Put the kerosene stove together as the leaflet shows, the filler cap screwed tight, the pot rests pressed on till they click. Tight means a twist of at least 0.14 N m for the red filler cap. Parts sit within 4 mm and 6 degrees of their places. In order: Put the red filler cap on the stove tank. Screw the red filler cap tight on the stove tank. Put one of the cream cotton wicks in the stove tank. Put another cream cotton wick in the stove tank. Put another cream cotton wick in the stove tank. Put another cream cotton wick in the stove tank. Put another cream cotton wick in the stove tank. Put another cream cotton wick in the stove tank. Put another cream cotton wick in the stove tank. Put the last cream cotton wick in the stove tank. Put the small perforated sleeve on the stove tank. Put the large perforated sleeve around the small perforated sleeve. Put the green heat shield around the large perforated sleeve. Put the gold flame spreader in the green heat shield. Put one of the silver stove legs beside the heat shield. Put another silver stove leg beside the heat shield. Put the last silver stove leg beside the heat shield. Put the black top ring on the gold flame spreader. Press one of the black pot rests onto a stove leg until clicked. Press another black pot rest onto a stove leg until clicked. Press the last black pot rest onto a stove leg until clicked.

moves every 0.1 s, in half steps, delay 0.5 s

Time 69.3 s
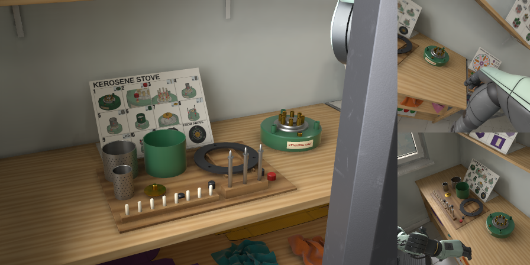C524 R664602534500600500495500600115t519487648i527625649m505626650r484626645e622599458

hold
Rm500498500
Ri497500500m500477498r500488501
Ri495500500m501448482r500451492
Ri493500499m502437455r502431465
Rm502456451r503443438
Rm502482467r504475447
Rm501496487
Rm500498492r500500492
Ri500501500m500500494
R490504503t500503501i500497500
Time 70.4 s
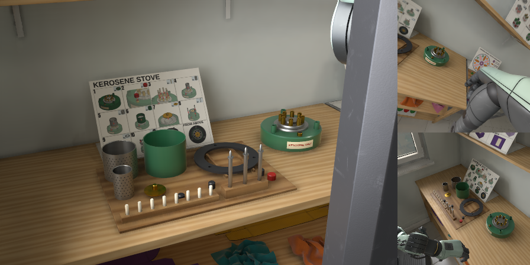C524 R664602534500600500495500600090t519487648i522623649m506570628r483573634e622599458

R474514505t500507501i500493500
R453526509t500510501i500491500
R436536515t500510500i500491500
R423544518t500510500i500491500
R416550520t500510500i500490500
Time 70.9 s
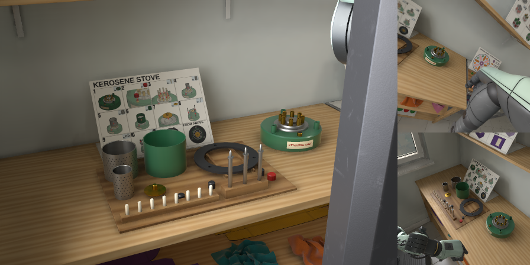C524 R664602534500600500494500600080t520487647i520621650m508552591r487548580e622599458

R413552518t500511500i500489500
R412552520t500511500i500489500
R412552520t500511500i500489500
R413550518t500510500i500490500
R413550518t500510500i500495500
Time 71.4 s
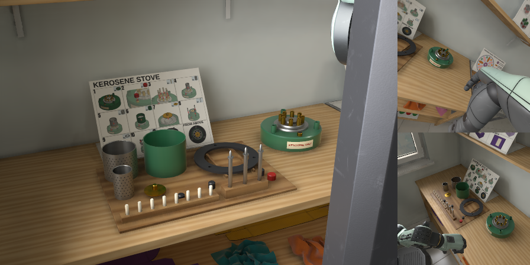C524 R650610537500600500495500600060t520501649i520607650m508553590r487548580e613607457

R413552518t500510500i500495500
R412552520t500503499i500494499r500500499
R414552521t501514497i502481496m500500497r500500497
R414552519t500501500i500499500m500500501r499500500
R413552518t500502500i500500501m500500501r500500501
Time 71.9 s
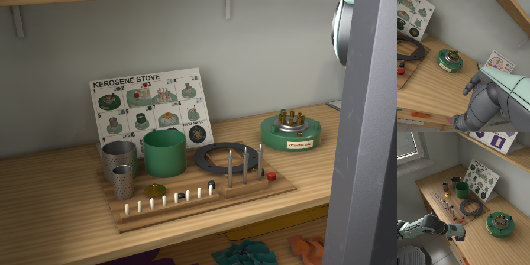C524 R626624543500600500495500600034t520518649i520590650m508553590r487548580e596617453

R413552518t499496502i498509502
R413552518t500498501
R412550520i499503500
R413552518
R413550518
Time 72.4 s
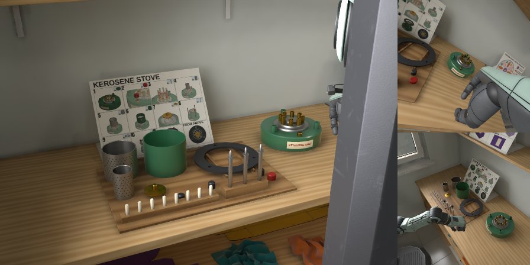C524 R602639548500600500495500600013t520532647i521576648m508552588r487548578e582623448

R414550519
R424548516
R436546515
R458540509
R481532503
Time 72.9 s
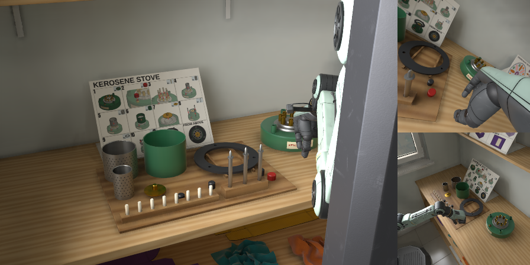C524 R577653553500600499495501600021t520528649i520584650m508553590r487548579e572626444

R496520500
hold
hold
R502502501
R504518502
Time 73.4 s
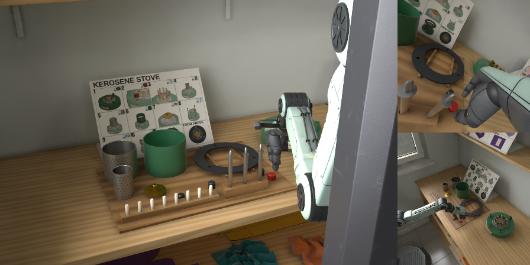C524 R558666558500600499494501600021t520528649i520584650m508553590r487548579e566627444

R507534503
R506538502
R502530501
R500516500
hold
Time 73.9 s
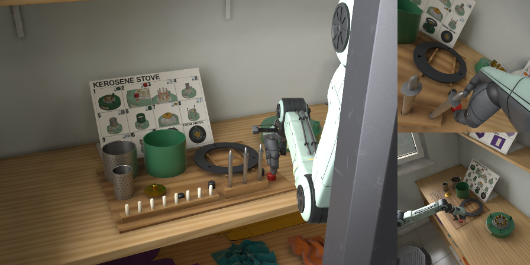C524 R558669558500600500494500600021t520528649i520584650m508553590r487548579e566627443

hold
Rt500503500i500499500
Rt500506500i501495500
Rt500506500
Rt499506500i500495500
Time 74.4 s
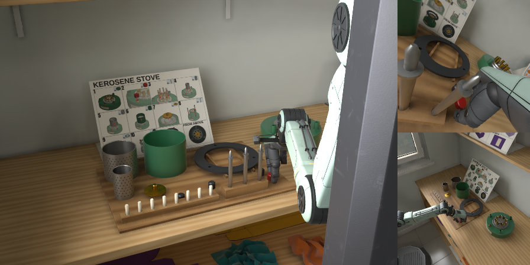C524 R559677558500600500494500600021t520528649i520584650m508553590r487548579e566627443

Rt500505500i500496500
Rt500505500i500495500
Rt500503499i500497499
Rt501507498i501493498m500500497r500500498
Rt501512496i502488496m500499496r500500496
Rm500500496
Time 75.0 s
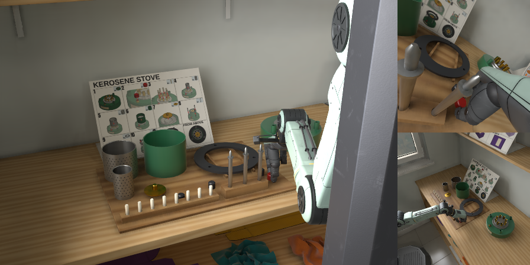C524 R559677558500600500494500600012t520534649i521580650m508552590r487548579e566627443

R500496500t501513497i502488497m500500496r500500496
R500484500m500500496r500500497
R500466500m500500496r500500497
R500448500m500500496r500501497
R500436500
R500436500i502487497m500500496r500501497
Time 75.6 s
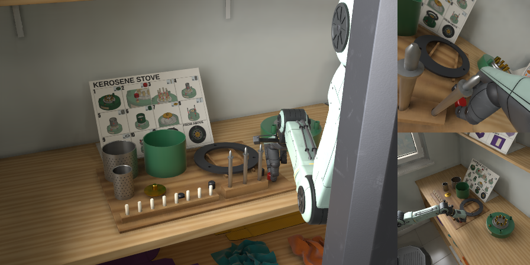C524 R559677558500600500494500600009t520536649i521577650m508552586r487548576e566627443

R500442500
R500458500m500501497r500501497
R499472502
R500486500
R500496500m500501500r499501499
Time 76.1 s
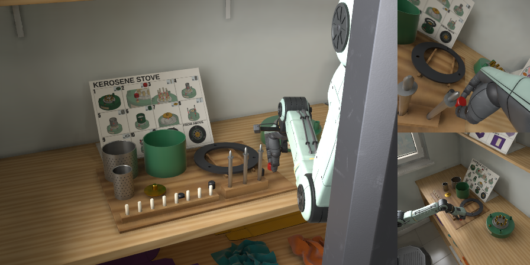C524 R559666558500600501495499600009t520537649i521578650m508553580r487549571e566627444

hold
hold
hold
B506500495
B517500487
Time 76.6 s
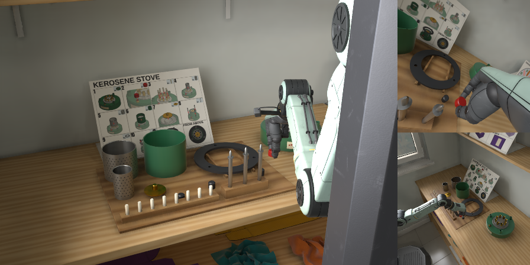C524 R559656558500600500494500600009t520537649i521578650m508554576r487551568e566626447

B529499478
R503506508 B539499470
B547499465
B552498460
B555498456
B555498458
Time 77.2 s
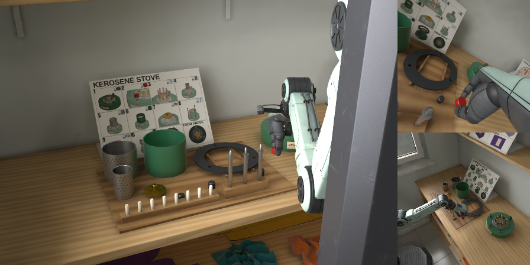C524 R563655562500600501497499600010t520537649i521578650m508554576r486551567e567626450

R502500501 B553498460
B548498463
B540499469
B531499477
R496496494 B520499485
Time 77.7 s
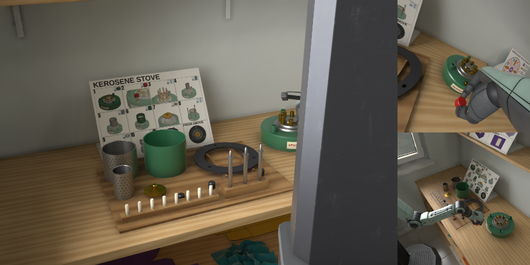C524 R590656589500600500512500599010t520537649i521578650m508554576r486551567e576625475

R495496496
hold
hold
hold
Rt502512496i501487496
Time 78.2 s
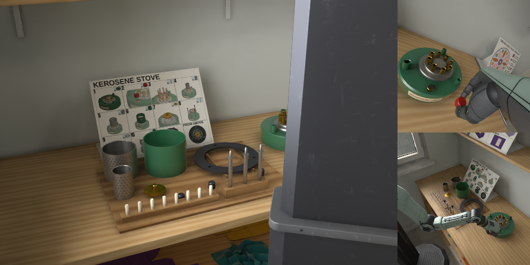C524 R615656608500600500524500597010t520537649i521578650m508554576r486551567e589625498

hold
hold
hold
hold
hold
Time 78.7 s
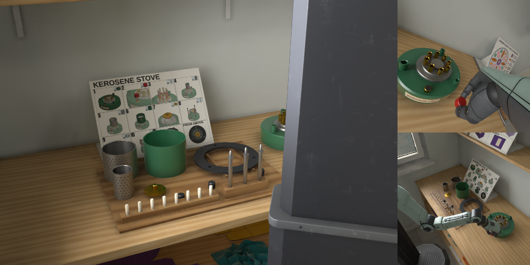C524 R615656608500600500524500597010t520537649i521578650m508554576r486551567e589625499

R490498504500506500500
R476496505500512500500
R458498507500518500500
R446502510500526500500
R438504514500530500500
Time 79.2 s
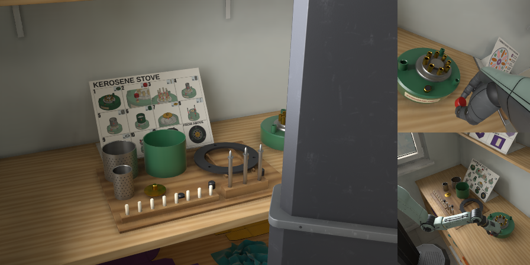C524 R615656608500600500524500597010t520536648i521577650m508554576r486551567e589625499

R435506516500530500500
R440506514498528499500
R451506510498524499500
R467508506501516498500
R483510504500508500500
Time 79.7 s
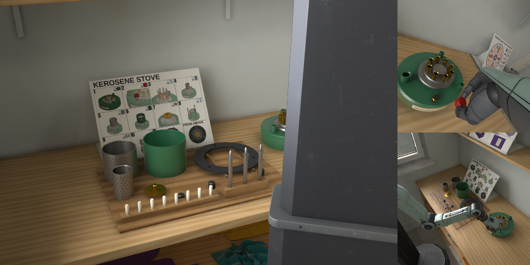C524 R605656610500600500540500592010t520536648i521577650m508554576r486551567e585626500

R495508502
hold
hold
hold
R498504499
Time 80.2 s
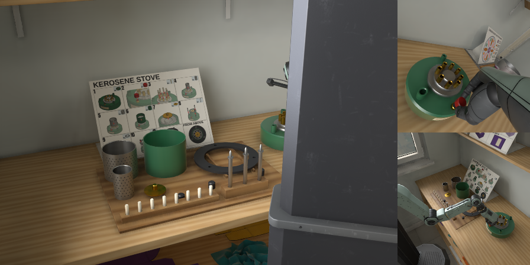C524 R592658613500600500559500581010t520536648i521577650m508554576r486551567e578624503

R499510497
R501514498
R502516501
R500514500
R500512500
hold
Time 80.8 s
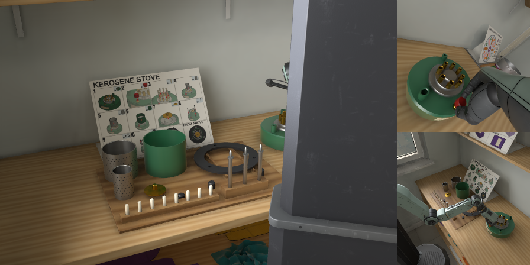C524 R592659613500600500559500581010t520536648i521577650m508554576r486551567e577624504

R500502500
hold
hold
Rt500501499i500499499m500500501r500500501
Rt500496500i500504500m500500503r500499502
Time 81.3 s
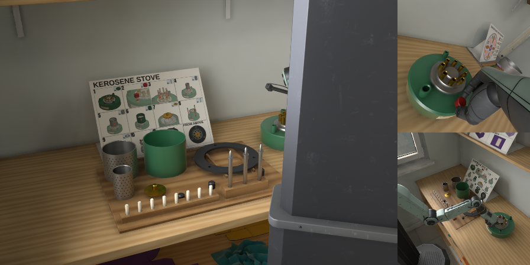C524 R592663613500600500559501581010t520536648i521577650m508554576r486551567e577625503

Rt498496500i502504500m500500503r500499503
Rt492498500i507502500m500500503r500499503
Rt486503500i513497500m500500503
Rt484507500i515493500r500500502
Rt489509500i510492500m500500502r500500502
Rt497508500i503493500
Rt503508500i497493499m500500501
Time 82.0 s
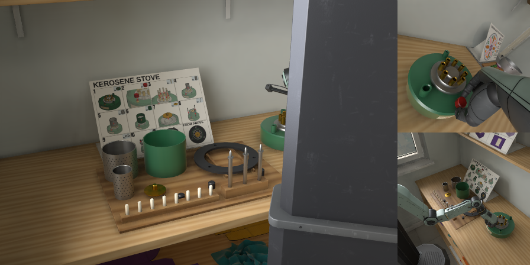C524 R592663613500600500559500581016t519532648i522580650m508554579r486550569e577625502

Rt506507500i495493499m500500501r500500501
Rt506503500i496495499
Rt506502500i496496499
Rt507501499i496497498m500500501
Rt508501499i494497498
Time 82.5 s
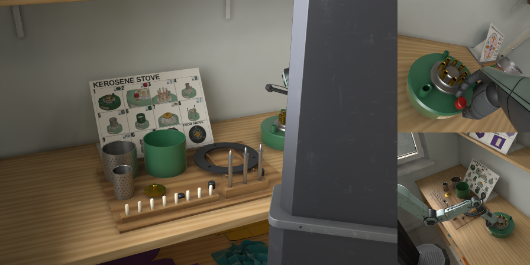C524 R592663613500600500559500581002t502542649i538572650m508554582r486550572e577625502

Rt509501499i493497498r500500501
Rt510502499i493497498
Rt510503499i493496498
Rt510504499i494495499
hold
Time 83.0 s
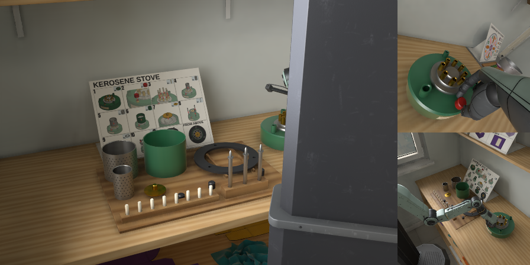C524 R592663613500600500559500581003t506541648i534573650m508554583r486550573e577625502

Rt504499500i497500500
Rt503497499i499503499
Rt501496499i500504499
R500500500t496498500i505502500
Rt488501500i511499500
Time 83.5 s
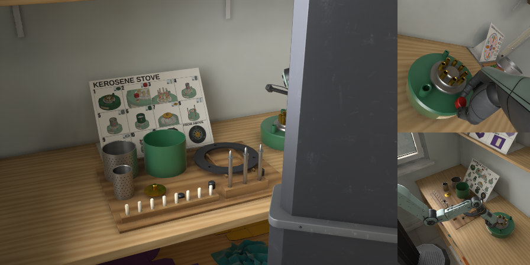C524 R592663613500600500559500581011t517536649i522577650m508554584r486550574e577625502

Rt484506500i515494500
Rt486509500i513492500
Rt494508500i506492500
Rt502508500i499493499
Rt506508500i495493499
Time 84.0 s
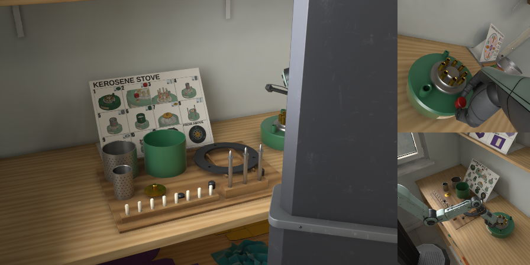C524 R592663613500600500559500581016t517532648i524581650m508554584r486550574e577625502

Rt506505500
Rt505503500i496496499
Rt506502499i495496498
Rt508501499i495497498
Rt509501499i494497498
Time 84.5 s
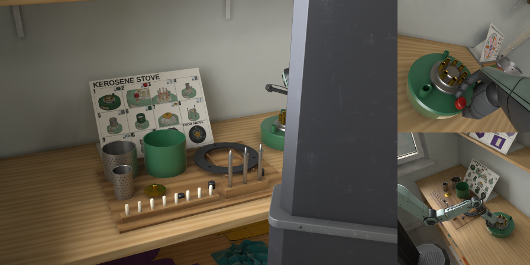C524 R592663613500600500559500581001t503543649i538571650m508554584r486550574e577625502

Rt510501499i493497498
Rt510502499i492497498
Rt510504499i493496498
Rt509505499i495495499
Rt505500500i497500500
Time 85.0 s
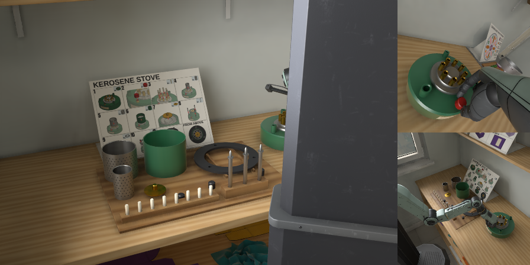C524 R592663613500600500559500581004t507540648i533574650m508554584r486550574e577625502

Rt502498500i498502500
Rt501496499i499504499
R500500500t498497500i503503500
Rt492500500i509500500
Rt485504500i514495500
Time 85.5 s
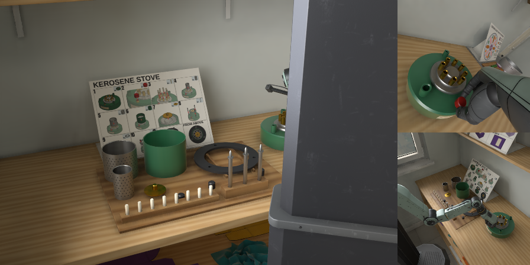C524 R592663613500600500559500581011t519536649i522578650m508554584r486550574e577625502

Rt484508500i514492500
Rt490508500i508492500
Rt499508499i502493499
Rt505508500i497493499
Rt506507500i495493499
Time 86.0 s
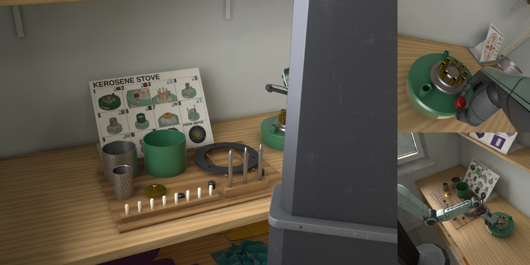C524 R592663613500600500559500581016t514532649i528580650m508554584r486550574e577625502

Rt505503500i495495499
Rt506502499i496496498
Rt507501499i495497498
Rt508501499i494497498
Rt509501499i493497498
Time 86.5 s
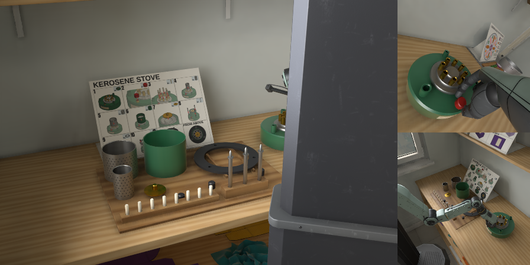C524 R592663613500600500559500581000t504543649i537571650m508554584r486550574e577625502

Rt511502499i493496498
Rt510503499i493496498
Rt509504499i494495498
Rt507505499
Rt504499500i498501500
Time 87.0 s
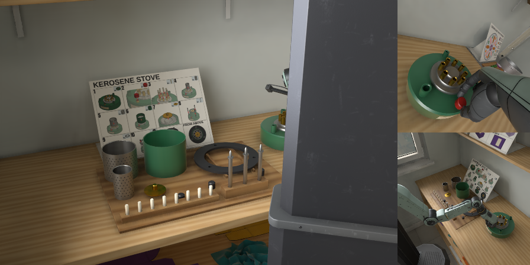C524 R592663613500600500559500581005t508540648i531575650m508554584r486550574e577625502

Rt502496500i499504500
Rt500496500i500504500
R500500500t494498500i506501500
R500502500t487503500i512497500
Rt484507500i515493500
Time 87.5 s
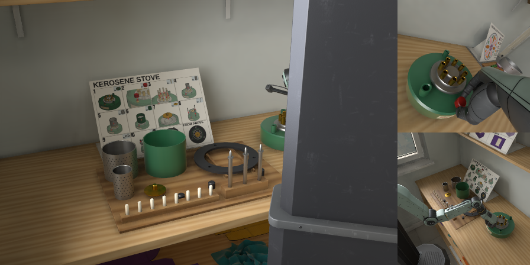C524 R592663613500600500559500581011t518535649i521577650m508554584r486550574e577625502

Rt488509500i511492500
Rt496508499i505493499
Rt503508499i499493499
Rt506507499i496493499
Rt505503500i495495499
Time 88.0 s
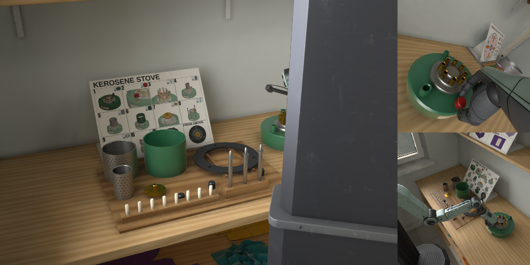C524 R592663613500600500559500581014t510533649i531579650m508554584r486550574e577625502

Rt505502500
Rt506501500i495496498
Rt508501500i495497499
Rt509501499i493497498
Rt510501499i492497498
